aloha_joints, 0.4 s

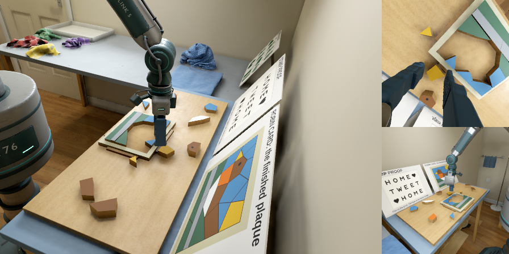R joints -31 40 104 0 36 -11, 499 285 84, 0 0 -100, -67 74 0, 46. Torso joints 255. Camera 887 -199 554, -41 71 -58, 83 55 9
[-0.548, 0.704, 1.811, -0.007, 0.622, -0.184, 0.51, 0.255]

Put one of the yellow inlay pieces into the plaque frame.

[-0.538, 0.730, 1.756, 0.006, 0.653, 0.096, 0.51, 0.255]
